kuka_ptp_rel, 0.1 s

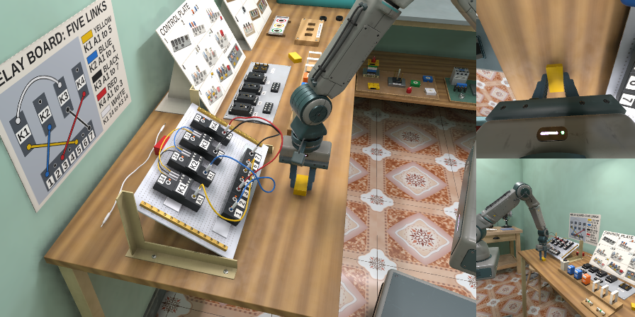R joints 6 44 25 113 -35 31 -59, 510 114 22, 0 0 -100, 97 23 0, 29. Torso joints 529. Base. Camera 298 831 708, 36 -68 -64, -88 -47 -1

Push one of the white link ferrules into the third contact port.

PTP_REL {A1 -0.30, A2 0.29, A3 -0.29, A4 -0.02, A5 -0.16, A6 -0.33, A7 0.22}
GRIP(24.5)
